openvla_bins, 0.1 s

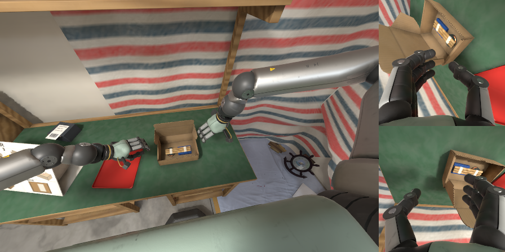R 106 37 626, -17 47 87, -89 31 -34, 83, tips 0 -51 145, 23 49 147, 0 50 147, -23 50 147. L -226 115 617, 58 9 81, -54 79 30, 25, tips 0 22 145, 23 -21 146, 0 -21 147, -23 -21 147. Base. Head -10 50. Camera 1484, 0 -64 -77

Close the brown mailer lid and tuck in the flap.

130 125 127 127 122 115 169 128 128 128 128 128 128 128 128 128 128 128 128 127 123 127 119 135 120 51 128 128 128 128 128 128 128 128 128 128 128 128 128 128 128 128 128
